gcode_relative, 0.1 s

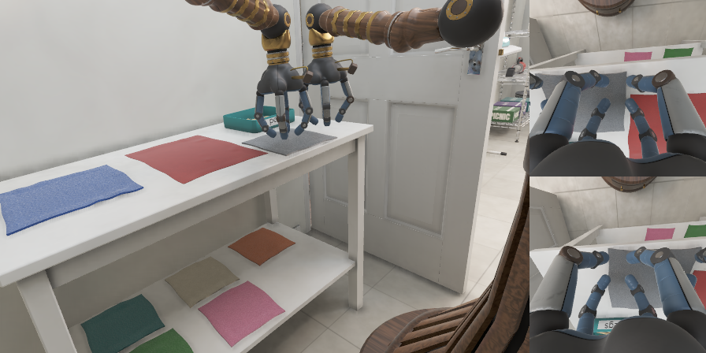R 549 -126 868, -4 -1 -100, 76 65 -3, 50, tips 0 -35 178, 34 0 179, 0 34 179, -35 0 179. L 559 46 868, -4 0 -100, -65 76 3, 50, tips 0 35 179, 34 0 179, 0 -35 179, -35 0 179. Camera -124 718 1107, 71 -60 -36, -67 -74 -9

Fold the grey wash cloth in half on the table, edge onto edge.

T1 G91 G1 X-1.6 Y0.4 Z-10.5 A0.0 B0.0 C0.0 S49.5
T2 G91 G1 X-2.6 Y-0.2 Z-10.5 A0.1 B0.8 C0.1 S49.4
